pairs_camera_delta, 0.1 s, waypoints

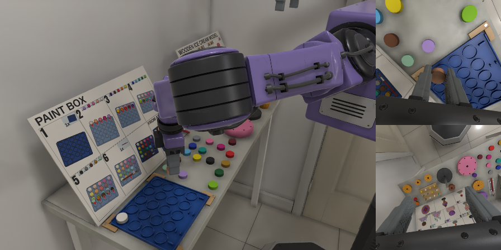R 335 -404 933, 0 87 50, -68 37 -63, 94. L -42 115 772, 1 86 51, 24 50 -84, 27. Base. Camera 1335, 0 -87 -50

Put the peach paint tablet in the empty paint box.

R: position x=-1 y=+0 z=+1 rotation rx=+0.1 ry=+0.0 rz=+0.0 | L: position x=-60 y=+39 z=-47 rotation rx=-0.9 ry=+1.4 rz=+1.2 grip=-4 | base forward=+1 left=+0 turn_left=+0.0
